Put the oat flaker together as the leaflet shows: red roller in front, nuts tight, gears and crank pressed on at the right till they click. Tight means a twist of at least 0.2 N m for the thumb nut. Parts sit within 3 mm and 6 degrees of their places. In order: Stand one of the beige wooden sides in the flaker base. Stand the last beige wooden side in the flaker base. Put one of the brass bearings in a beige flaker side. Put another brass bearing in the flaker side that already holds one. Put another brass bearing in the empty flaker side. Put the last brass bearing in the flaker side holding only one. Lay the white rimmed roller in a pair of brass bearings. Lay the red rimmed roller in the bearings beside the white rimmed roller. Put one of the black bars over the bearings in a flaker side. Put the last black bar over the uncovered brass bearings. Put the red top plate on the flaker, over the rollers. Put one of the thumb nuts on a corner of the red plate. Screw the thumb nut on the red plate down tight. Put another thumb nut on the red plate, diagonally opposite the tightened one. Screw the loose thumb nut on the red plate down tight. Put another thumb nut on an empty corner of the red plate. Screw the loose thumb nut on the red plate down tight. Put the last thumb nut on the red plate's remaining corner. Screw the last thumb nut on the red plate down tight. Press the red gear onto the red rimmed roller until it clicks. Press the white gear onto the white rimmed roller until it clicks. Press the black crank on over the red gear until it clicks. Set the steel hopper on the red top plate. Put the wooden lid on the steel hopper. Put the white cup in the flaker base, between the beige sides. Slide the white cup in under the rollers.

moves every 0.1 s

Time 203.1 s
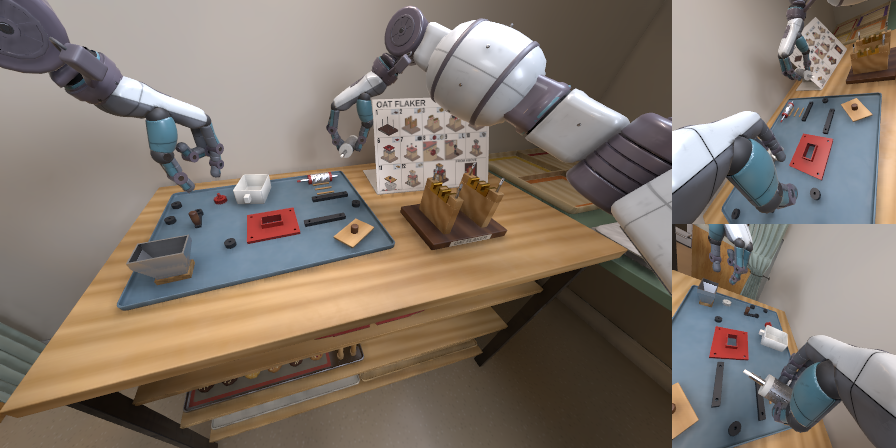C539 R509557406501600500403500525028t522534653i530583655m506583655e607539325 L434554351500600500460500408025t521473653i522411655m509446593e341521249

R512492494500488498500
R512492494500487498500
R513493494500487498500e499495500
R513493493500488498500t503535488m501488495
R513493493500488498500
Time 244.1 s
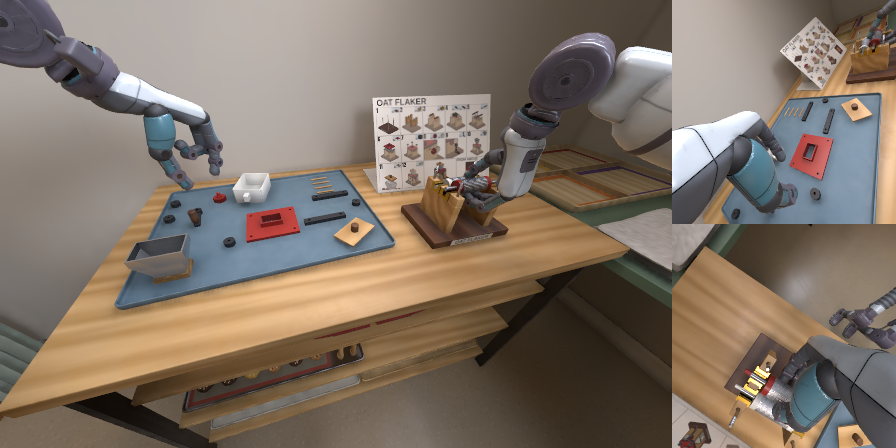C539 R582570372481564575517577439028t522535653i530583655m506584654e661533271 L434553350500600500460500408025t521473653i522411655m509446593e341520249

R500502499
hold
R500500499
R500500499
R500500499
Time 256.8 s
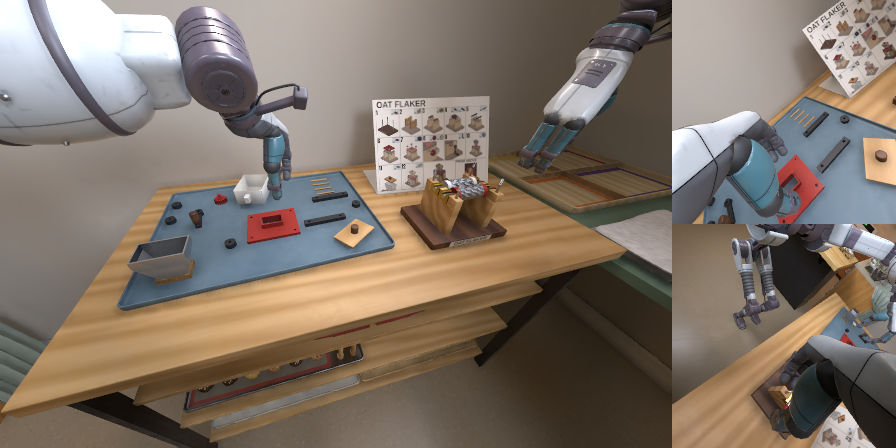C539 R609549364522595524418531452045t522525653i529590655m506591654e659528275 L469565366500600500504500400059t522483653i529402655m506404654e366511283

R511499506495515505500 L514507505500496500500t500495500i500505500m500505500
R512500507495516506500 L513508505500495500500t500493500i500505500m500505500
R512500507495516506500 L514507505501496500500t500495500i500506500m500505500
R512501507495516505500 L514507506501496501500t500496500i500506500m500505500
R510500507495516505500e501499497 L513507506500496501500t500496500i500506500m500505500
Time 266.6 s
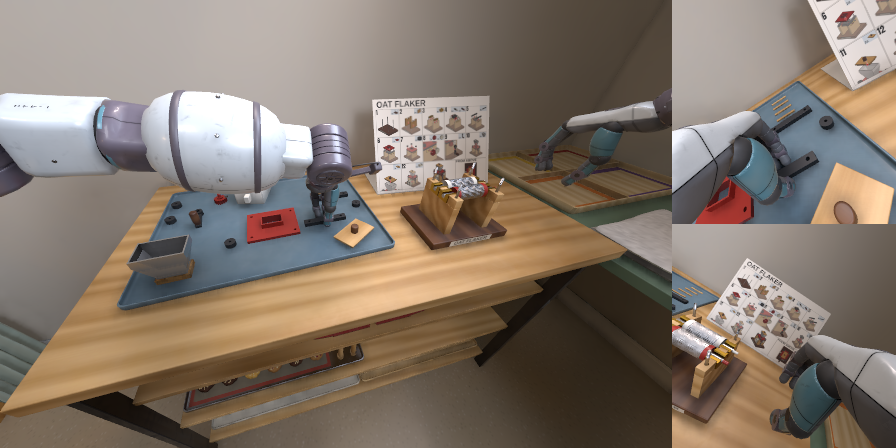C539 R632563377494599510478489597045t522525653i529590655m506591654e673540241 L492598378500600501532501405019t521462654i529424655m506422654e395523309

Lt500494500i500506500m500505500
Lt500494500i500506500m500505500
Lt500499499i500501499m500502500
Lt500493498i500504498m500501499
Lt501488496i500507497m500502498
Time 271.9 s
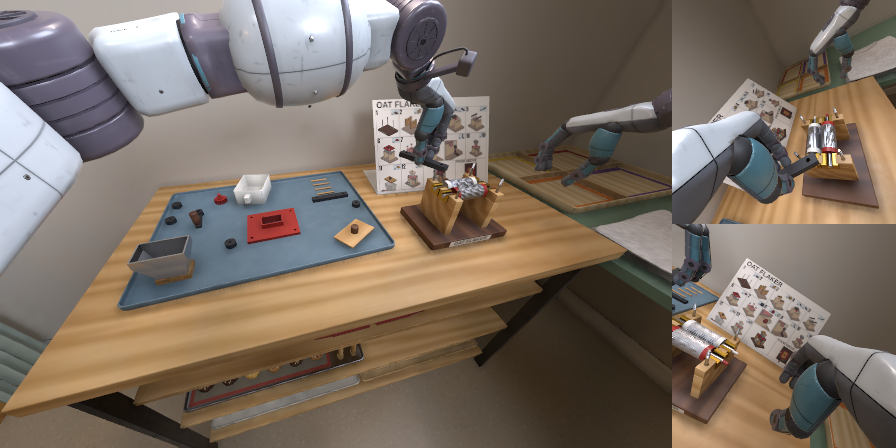C539 R632564377494599510478489597045t522525653i529590655m506591654e673540241 L553555380502600502428503431013t521460653i529427655m506425654e427515319

L538500498502513498500
L539499500502514498500e532509506
L539500500501514498500
L538499500502513498500
L536499500502513498500e533507503
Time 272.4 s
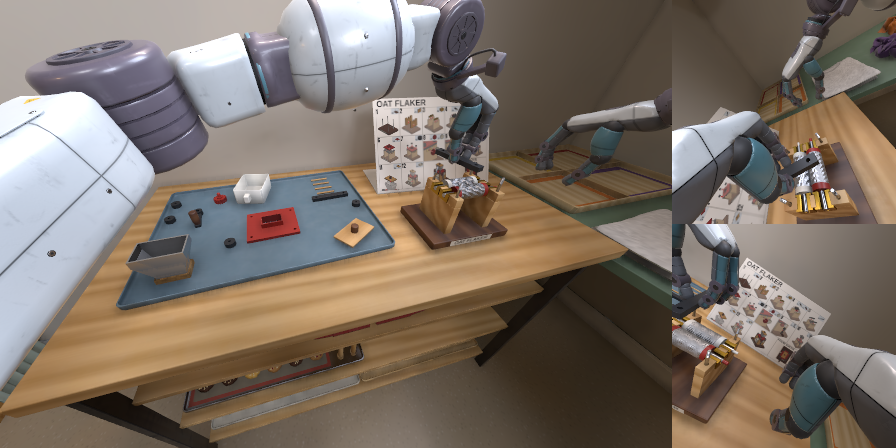C539 R632563377494599510478489597045t522525653i529590655m506591654e673540241 L574554380505600504413507451013t521460653i529427655m506425654e444520322

L535502501501512499500e534498500
L534504502501510499500e535497499
L530508503501507500500
L525508504500506499500
L517509503500504499500e518506499
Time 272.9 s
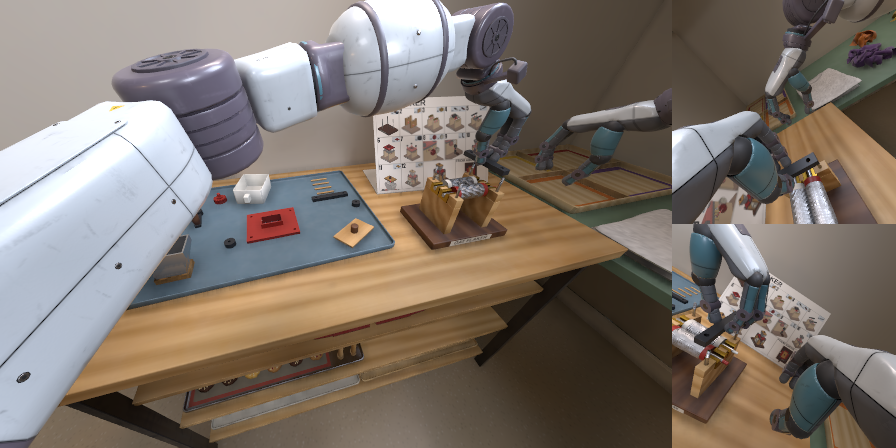C539 R632563377494599510478489597045t522525653i529590655m506591654e672540241 L591556381507600504406508467013t521460653i529427655m506425654e462522322

L511506501501503499500
L505502500501501500500
L502501499
hold
hold
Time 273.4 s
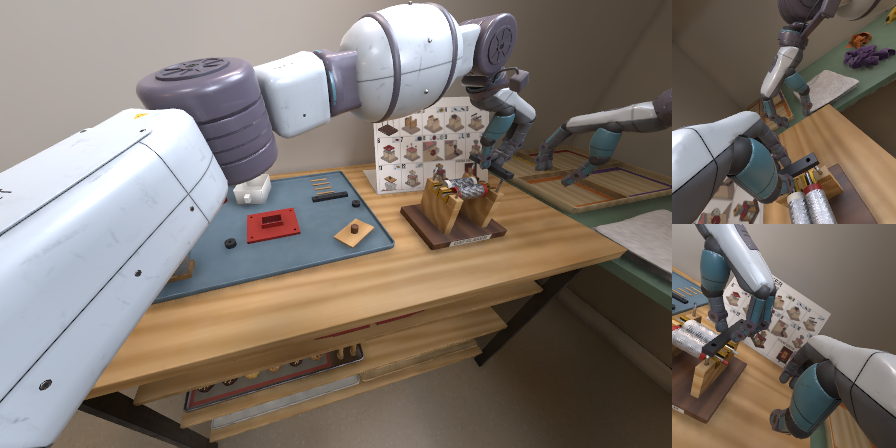C539 R632564377494599510478489597045t522525653i529590655m506591654e673540241 L594559381507600504405508469013t521460653i529427655m506425654e465523321

hold
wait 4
L500501500
L499501500499501500500e501498500
L499502500498501501500
L499502500498501501500
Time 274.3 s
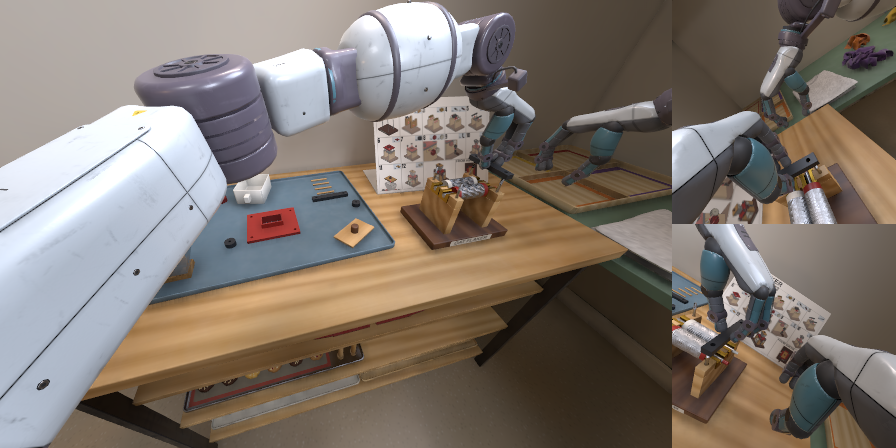C539 R632563377494599510478489597045t522525653i529590655m506591654e673540241 L594559381507600503405507470013t521460653i529427655m506425654e466522321

L500502500498501501500
L499501500498501501500
L499501499498501501500
hold
L500500500499501500500
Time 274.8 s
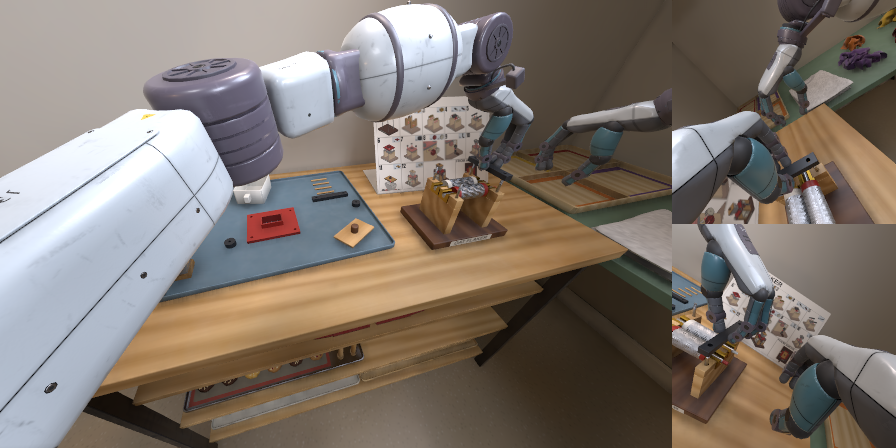C539 R632563377494599510478489597045t522525653i529590655m506591654e673540241 L593559381505600500404505471013t521460653i529427655m506425654e467523321

hold
hold
hold
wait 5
L501500499
L502500499
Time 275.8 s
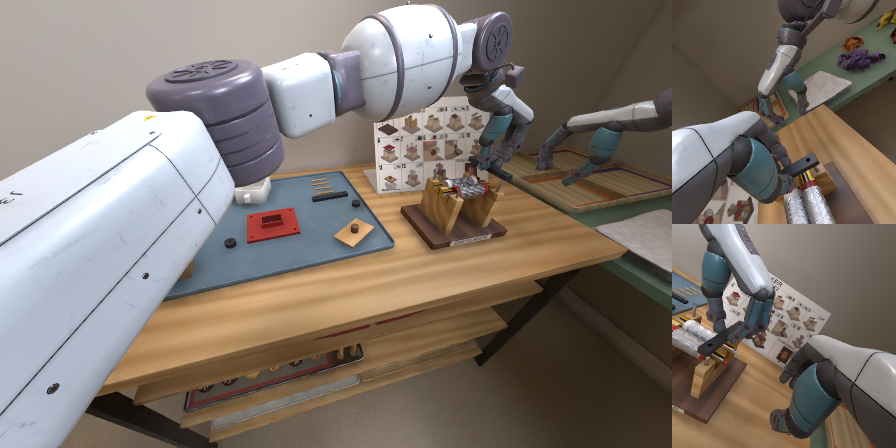C539 R632563377494599510478489597045t522525653i529590655m506591654e673540241 L593559381505600499404505472013t521460653i529427655m506425654e468523321

L502501500
L502501500499499500500
L501500500
hold
hold
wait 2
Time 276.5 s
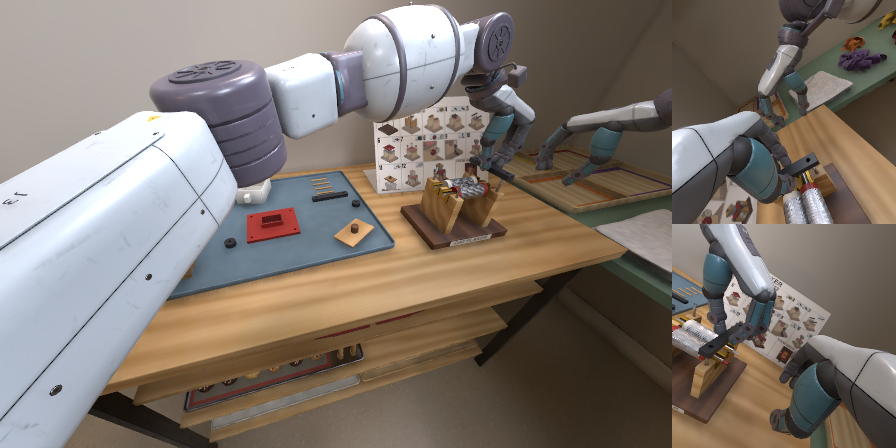C539 R632563377494599510478489597045t522525653i529590655m506591654e673540241 L594559381505600498404505471013t521460653i529427655m506425654e469523321

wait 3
L499501501
hold
hold
L500501500
hold
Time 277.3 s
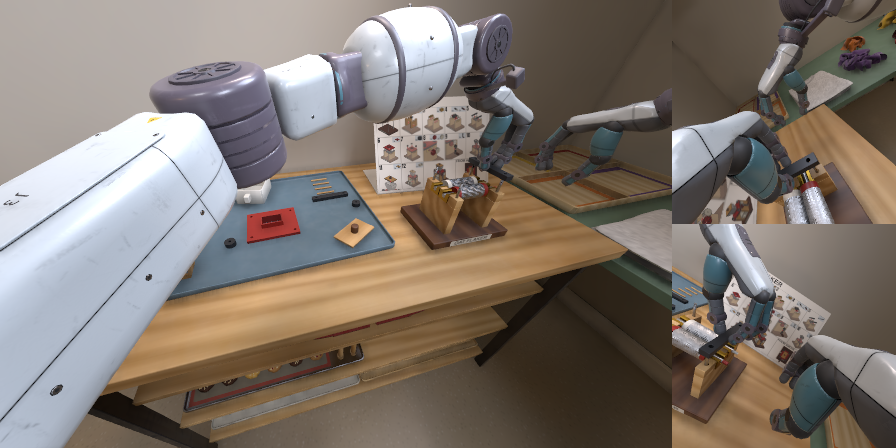C539 R632563377494599510478489597045t522525653i529590655m506591654e673540241 L594560381505600498404505471013t521460653i529427655m506425654e468524321

L500501499
L500501500
L500502500
L500502500
L500502499
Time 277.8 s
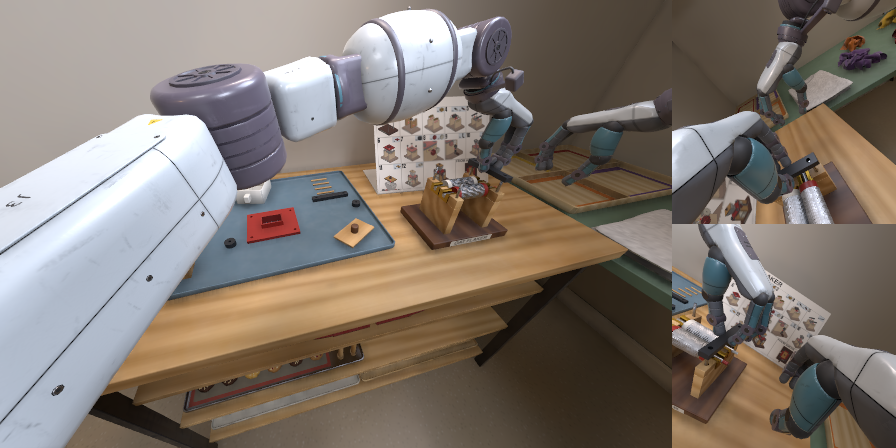C539 R632563377494599510478489597045t522525653i529590655m506591654e673540241 L594561381505600498404505471013t521460653i529427655m506425654e468524321

L500502500
L500502501
L500503501
L500503500t501486496
L500503499
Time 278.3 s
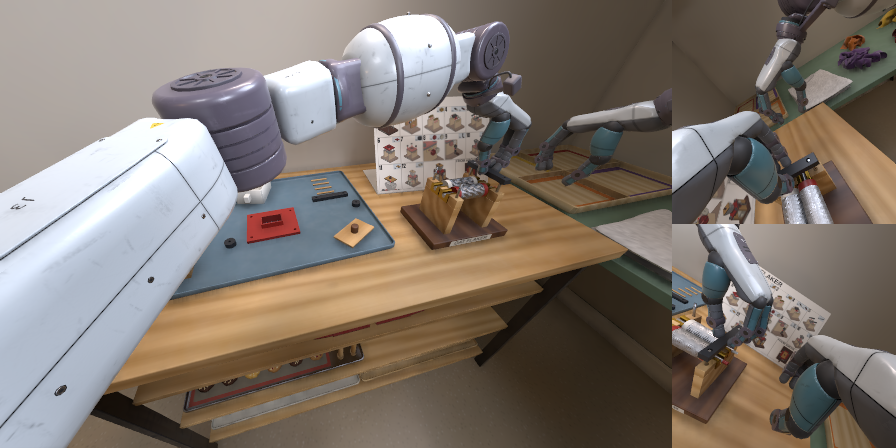C539 R632563377494599510478489597045t522525653i529590655m506591654e673540241 L594562381505600498404505471013t521460653i529427655m506425654e468525321

L500502499
L500502500
L500502500
hold
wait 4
L500501500
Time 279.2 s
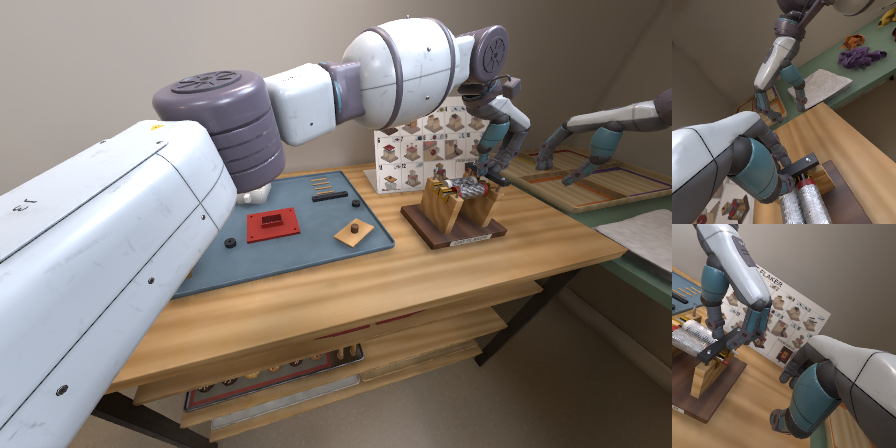C539 R632563377494599510478489597045t522525653i529590655m506591654e673540241 L594563381505600498404505471013t521460653i529427655m506425654e468526322

L500503500
L500504500
L501504500
L500504500
L500504500
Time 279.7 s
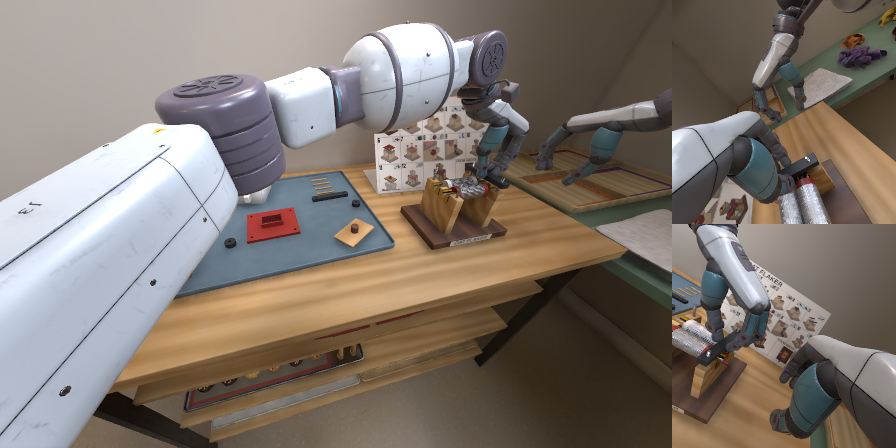C539 R632563377494599510478489597045t522525653i529590655m506591654e673540241 L594565381505600498404505471013t521460653i529427655m506425654e468527322

L499504500
L499505499
L500505500
L500504500
L500503500
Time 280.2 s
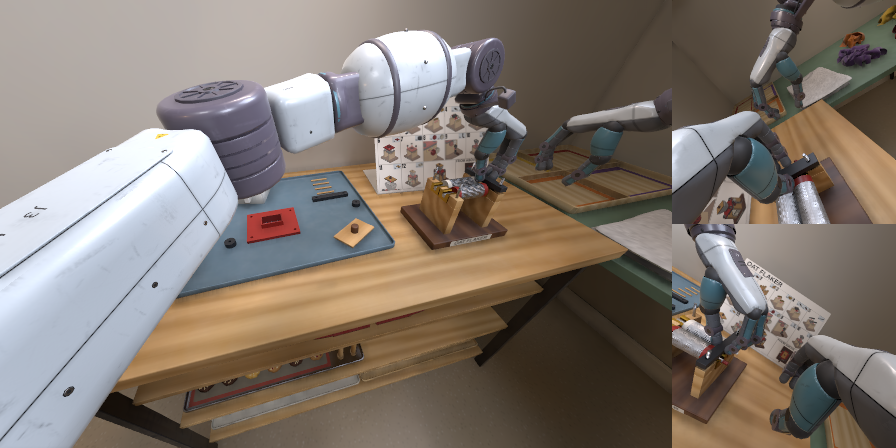C539 R632563377494599510478489597045t522525653i529590655m506591654e673540241 L594567381505600498404505471013t521460653i529427655m506425654e467528322

L500502500
L500503500
hold
L500500500
hold
hold
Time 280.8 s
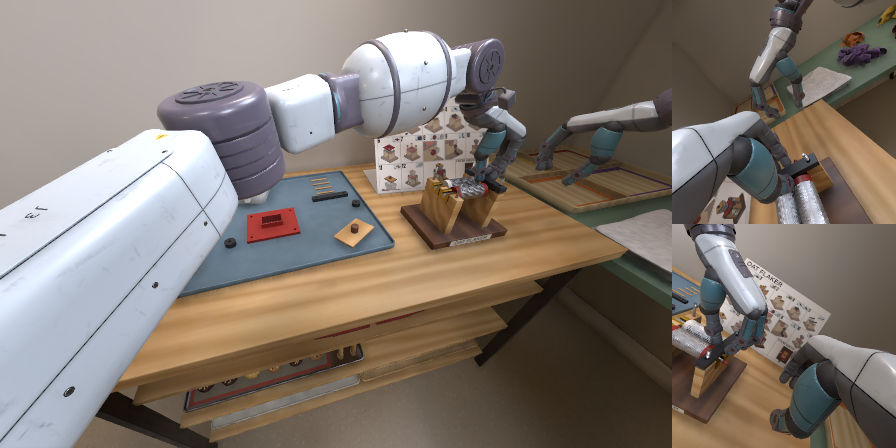C539 R632563377494599510478489597045t522525653i529590655m506591654e673540241 L594567381505600498404504471013t521460653i529427655m506425654e467528322

hold
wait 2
Lt501491498i500507498m500503499
Lt500498500i500502500m500501500
Lt500501500i500499500m500499500
hold
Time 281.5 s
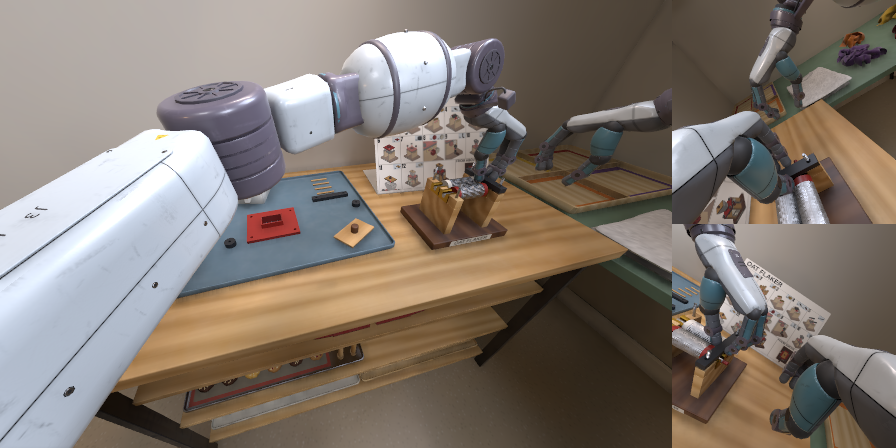C539 R632563377494599510478489597045t522525653i529590655m506591654e673540241 L594567381505600498404505471016t521461654i529426655m506424654e467528322

Lt500501500i500499500m500499500
Lt500501500i500499500m500499500
Lt500504500i500496500m500496500
Lt501506500i500493499m500494500
Lt501507500m500496500
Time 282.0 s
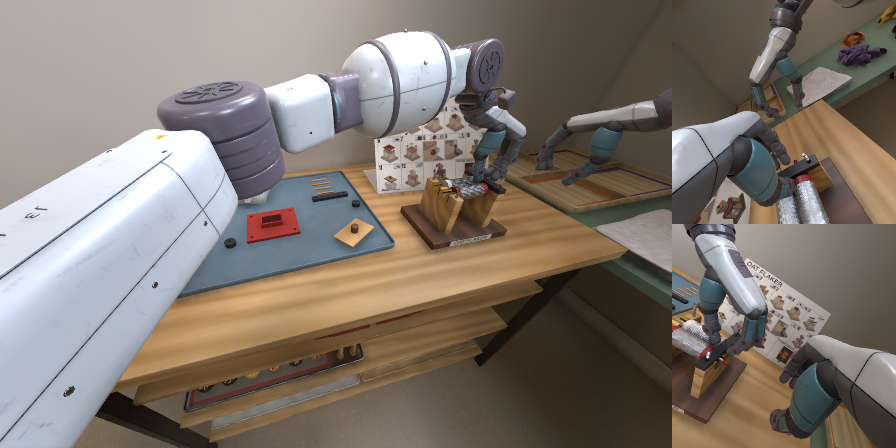C539 R632563377494599510478489597045t522525653i529590655m506591654e673540241 L594567381505600498404505471025t521464653i529420654m505419654e467528322

Li501497500
Lt501504500
hold
hold
Lt502501500
hold
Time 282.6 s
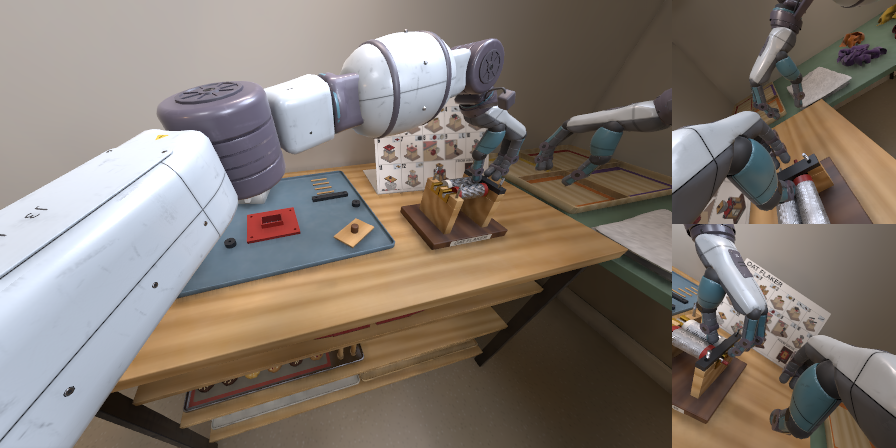C539 R632563377494599510478489597045t522525653i529590655m506591654e673540241 L594567381505600498404505471029t521468653i530418655m505418654e467528322

L501499500t502500500
L501493500t502500501
L500486500t501499501
L498476500t500498500e502482498
Re500501501 L498472500t499498500e501472495
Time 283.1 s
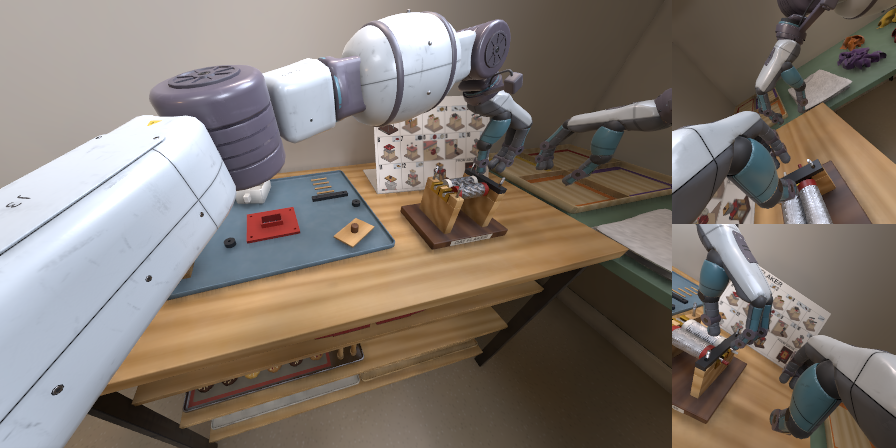C539 R632563377494599510478489597045t522525653i529590655m506591654e673540241 L593560381505600498404505471028t523467653i530418655m505418654e468524321

L497475501500497501500
L493483501500494501500t499499500
L484491503500490501500
L473494505501488502500
L461495506500487502500
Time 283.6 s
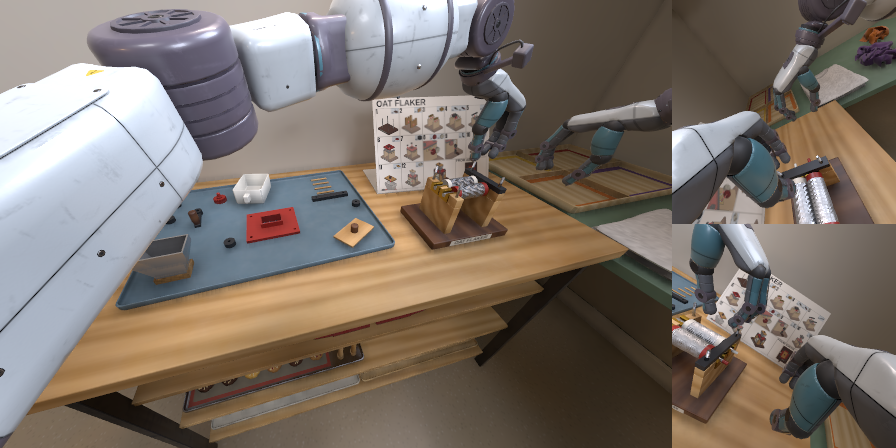C539 R632563377494599510478489597045t522525653i529590655m506591654e673540241 L585553382503600499410502457027t522466653i530418655m505418654e461514320

L455495505500487502500
L450498506500487502500
L450500507500487502500
L452502509500487502500e461487494
L456501509500487502500
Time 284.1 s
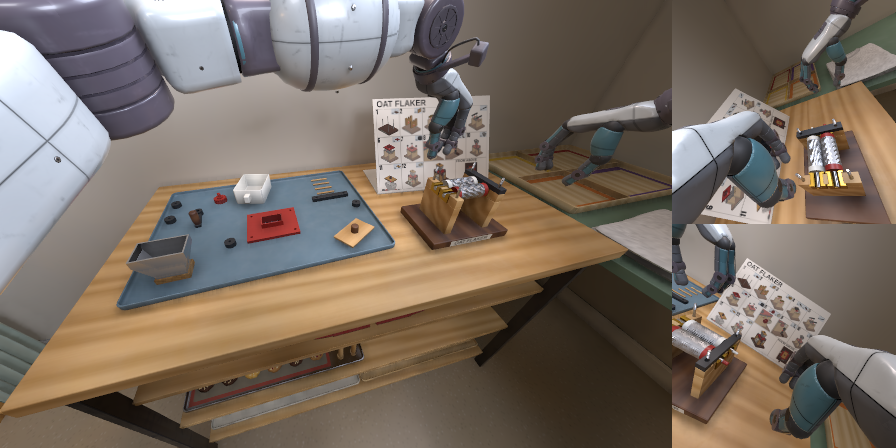C539 R632563377494599510478489597045t522525653i529590655m506591654e673541241 L559553386500600500423500436027t521466653i530418655m505418654e439508318

L460499509500486501500
L462502509500485500500i500499500m500499500e473489492
L464504510500485500500
L465505510499485501500t500501500
L466506510499485501500e482491492
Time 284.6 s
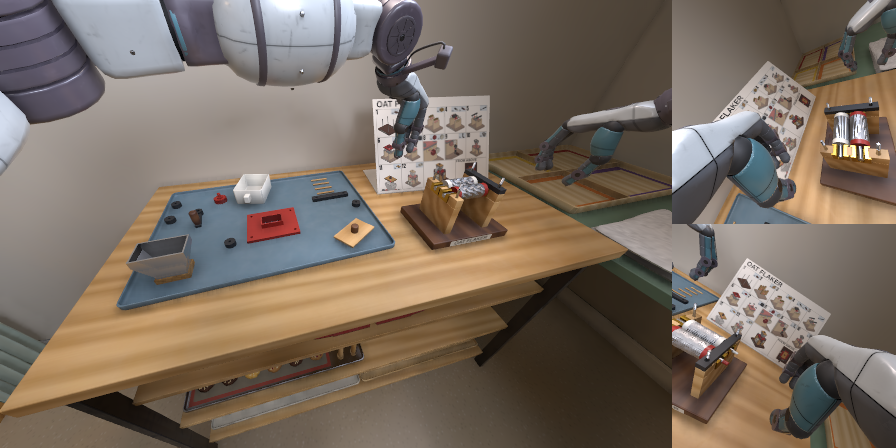C539 R632563377494599510478489597045t522525653i529590655m506591654e673540241 L540555391500600500443500418029t521466653i530418655m505417654e424502314

L467505510500485500500
L468507510500485500500
L469509511500485501500t500501500i500499500m500499500e487494494
L470512512500485501500
L472513512500485501500t500501500i500499500
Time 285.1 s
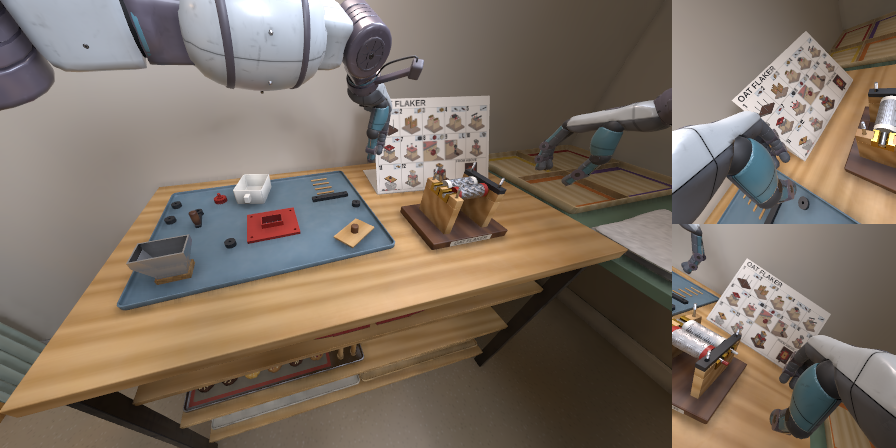C539 R632563377494599510478489597045t522525653i529590655m506591654e673540241 L523559397500600500468500405031t521467653i530417655m505417654e416499311

L473515511500485501500e493499497
L473514511501485501500
L473514511501485500500
L474516512501486500500t500501500i500499500m500499500e495500499
L474519511501486501500
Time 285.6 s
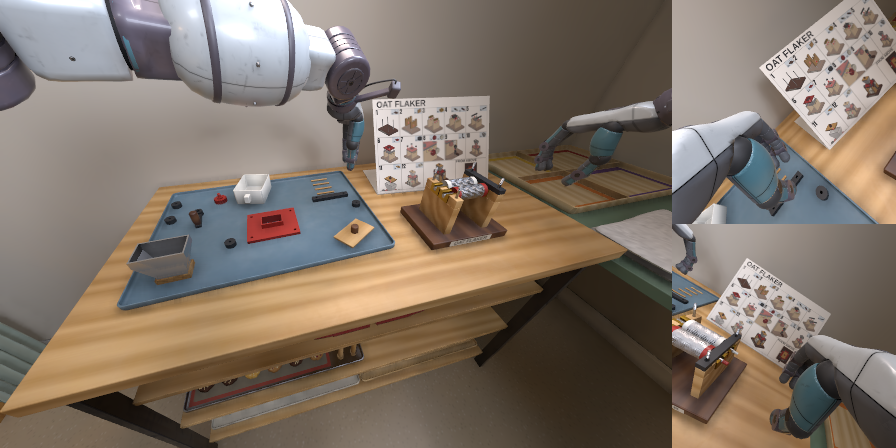C539 R632563377494599510478489597045t522525653i529590655m506591654e673541241 L509568403500600500495501400032t521468653i530416655m505416654e412501310

L475521510501485501500
L475525509501485501500
L477525511502486501500e500506502
L481524510502487500500
L486520508501489500500
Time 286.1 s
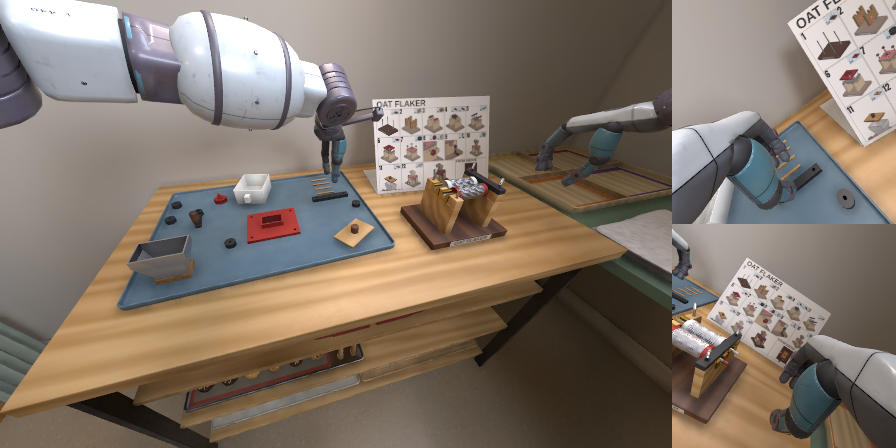C539 R632563377494599510478489597045t522525653i529590655m506591654e673540241 L497580408500600503521503402033t521469653i530416655m505416654e411503311

L491513506501493501500
L494507503501496501500
L497503501
L499501500500499500500
hold
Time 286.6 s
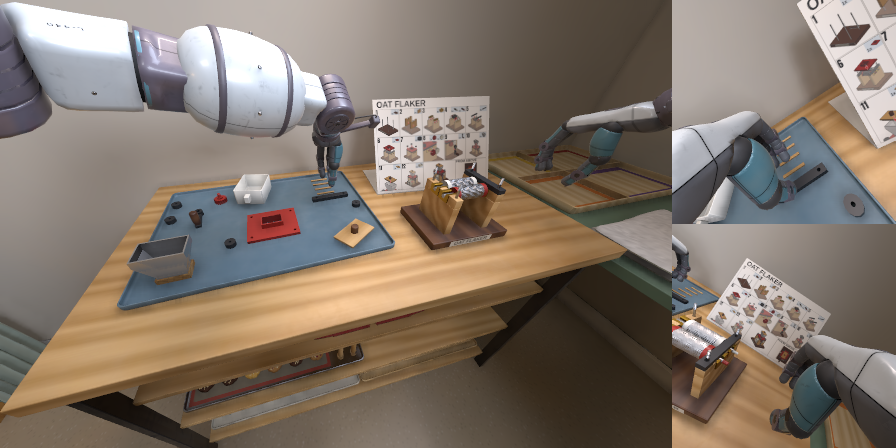C539 R632563377494599510478489597045t522525653i529590655m506591654e673540241 L494583409499600503526503404033t521469653i530416655m505416654e412505311

hold
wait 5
L500503500
L500506501t500499500i500501500m500501500
L500510501499499500500e504502502
L500513501499498500500t500498500i500502500
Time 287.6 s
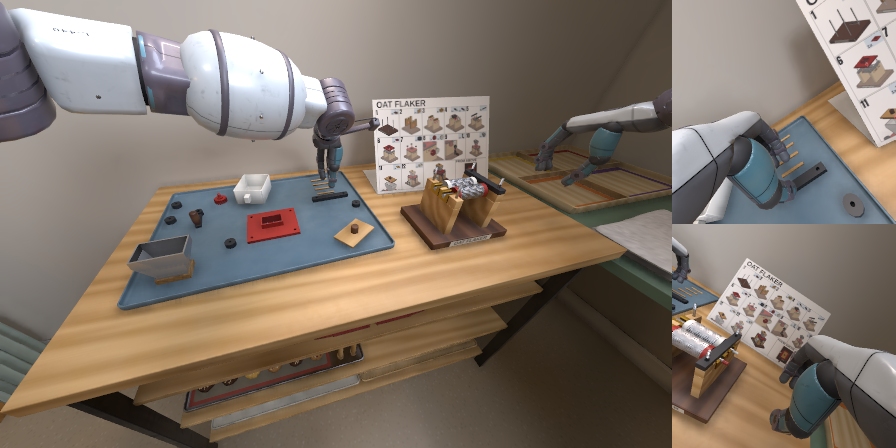C539 R632563377494599510478489597045t522525653i529590655m506591654e673540241 L495585409499600503527503404032t521468653i530416655m505416654e413506312

L500517501t500499500m500501500
L500521500500498500500t500499500m500501500
L499520499499498500500t500499500
L499515499499498500500i500501500m500501500
L499510500t500497499i500502499e501503501
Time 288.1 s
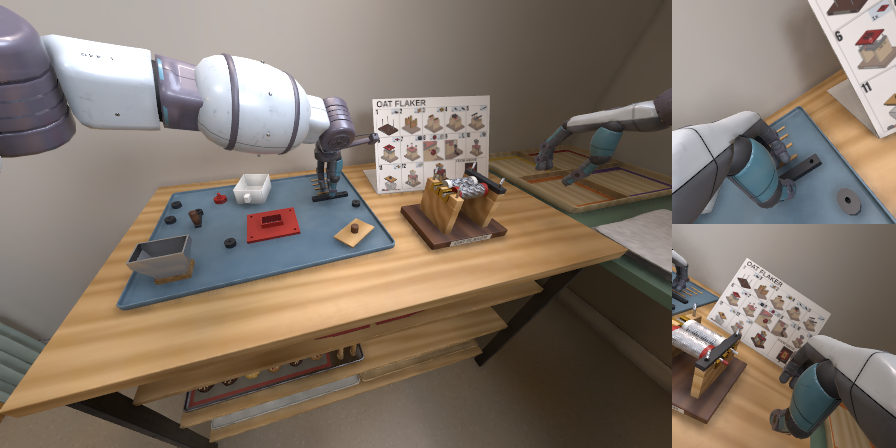C539 R632563377494599510478489597045t522525653i529590655m506591654e673540241 L494594409499600501530501405029t521466653i530418655m505417654e414511314

L499508501t500499500i500501500
hold
L500501500
hold
hold
hold
